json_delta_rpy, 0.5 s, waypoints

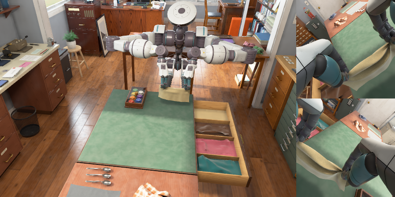R 715 -85 980, 3 0 -100, 99 12 3, 0, tips 22 53 151, 25 71 154, 6 66 152. L 711 82 980, 4 0 -100, -99 10 -4, 0, tips 20 -54 151, 25 -70 154, 5 -65 153. Base. Camera 2216 18 1849, -83 -12 -55, -15 99 0

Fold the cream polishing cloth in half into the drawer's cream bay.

{"right": {"position": {"x": 0.0, "y": -0.2, "z": 0.0}, "thumb": {"thumb_x": 3.6, "thumb_y": 29.0, "thumb_z": -14.2}, "index": {"index_x": 4.1, "index_y": -25.2, "index_z": -11.0}, "middle": {"middle_x": 0.3, "middle_y": -6.7, "middle_z": -3.9}}, "left": {"position": {"x": 0.0, "y": 0.2, "z": 0.0}, "thumb": {"thumb_x": 6.0, "thumb_y": -30.2, "thumb_z": -15.1}, "index": {"index_x": 3.8, "index_y": 23.7, "index_z": -10.2}, "middle": {"middle_x": 1.3, "middle_y": 9.5, "middle_z": -5.0}}, "base": {"forward": 0.1, "left": 0.0, "turn_left": 0.0}}
